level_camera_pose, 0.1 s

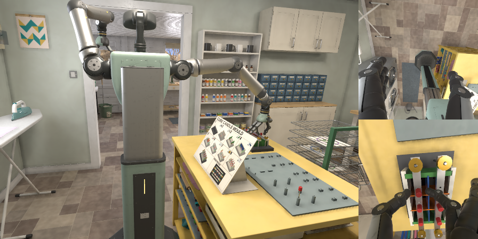R 606 482 1454, 0 100 0, -98 0 -22, 30, tips 0 -24 145, 23 103 129, 0 23 146, -23 101 131. L -541 -3 1589, 0 100 0, 97 0 23, 126, tips 0 76 145, 23 -74 147, 0 -74 147, -23 -74 147. Base. Camera 1432, 1 26 96, 100 -3 0
R651621614500600500402500478030t500500500i500500500m500500500r500500500 L365499647500600500597500523126t500500500i500500500m500500500r500500500 B500500500

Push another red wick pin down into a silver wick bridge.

R651621614500600500402500478022t500503500i500499500m500496500r500503498
